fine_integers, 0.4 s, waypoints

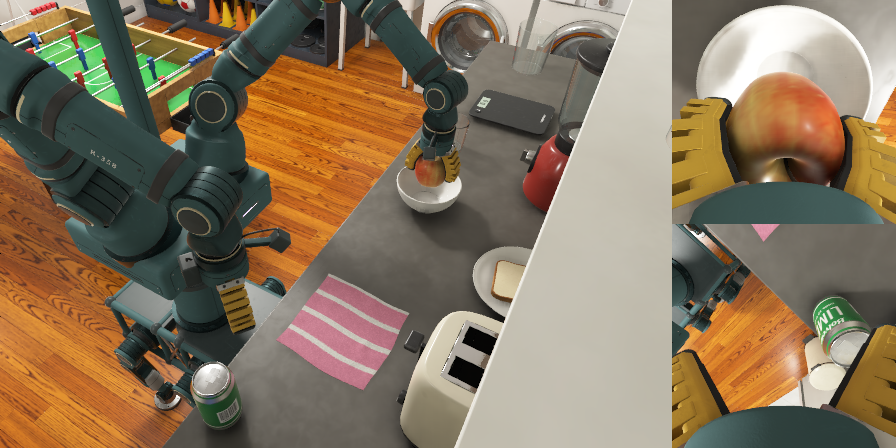R 434 -242 196, 0 0 -100, 82 -58 0, 87. L 548 309 105, 0 -1 -100, -100 0 0, 66. Camera 794 -549 800, -35 61 -71, 87 50 0
43376,-24236,19583,27875,14479,24,8700,54800,30946,10543,22224,-22153,81,6620

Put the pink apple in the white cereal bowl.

43365,-24244,19585,27877,14476,26,8699,54527,30916,6196,22223,-22150,78,5548
